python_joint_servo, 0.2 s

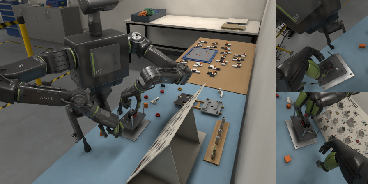R joints 106 62 -122 132 74 -35 15, 359 -143 78, 0 0 -100, 50 87 0, 30, tips 15 24 124, 24 69 125, 6 69 125, -10 40 67, -21 39 60. L joints 65 20 -66 108 107 -99 -67, 289 16 115, 1 1 -100, 91 40 1, 37, tips 15 -21 124, 23 -72 125, 6 -73 125, -10 -40 65, -21 -39 59. Torso joints 376. Base. Camera 978 -449 673, -70 51 -50, 60 80 -2
right.servo_j([1.853, 1.084, -2.138, 2.307, 1.290, -0.616, 0.255])
right.gripper.move(0.030)
right.move_thumb(0.015, 0.024, 0.124)
right.move_index(0.024, 0.069, 0.125)
right.move_middle(0.006, 0.069, 0.125)
right.move_ring(-0.010, 0.040, 0.067)
right.move_little(-0.021, 0.039, 0.060)
left.servo_j([1.139, 0.354, -1.149, 1.891, 1.873, -1.728, -1.167])
left.gripper.move(0.037)
left.move_thumb(0.015, -0.021, 0.124)
left.move_index(0.023, -0.072, 0.125)
left.move_middle(0.006, -0.073, 0.125)
left.move_ring(-0.010, -0.040, 0.065)
left.move_little(-0.021, -0.039, 0.059)
torso.move(0.376)
base.move(0.000, 0.000, 0.000)

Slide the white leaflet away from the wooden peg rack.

right.servo_j([1.875, 1.090, -2.131, 2.311, 1.327, -0.631, 0.237])
right.move_index(0.024, 0.070, 0.125)
right.move_middle(0.006, 0.068, 0.125)
right.move_ring(-0.010, 0.040, 0.066)
left.servo_j([1.189, 0.353, -1.127, 1.954, 1.941, -1.720, -1.079])
left.gripper.move(0.036)
left.move_thumb(0.015, -0.020, 0.124)
left.move_index(0.023, -0.073, 0.126)
left.move_ring(-0.010, -0.040, 0.066)
left.move_little(-0.022, -0.039, 0.059)
